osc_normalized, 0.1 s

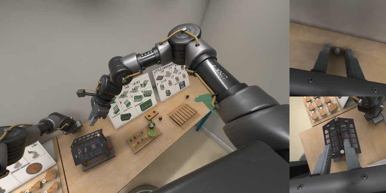R 482 106 343, -5 60 -80, 100 9 0, 26. L 691 306 24, 42 13 -90, 29 -96 0, 30. Base. Head -20 46. Camera 126 -28 796, 66 -24 -72, -35 -94 0

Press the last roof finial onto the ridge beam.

[0.000, 0.000, 0.000, 0.000, 0.000, 0.000, 0.53, 0.000, 0.000, 0.000, 0.000, 0.000, 0.000, 0.45, 0.000, 0.000, 0.000, 0.000, 0.000]
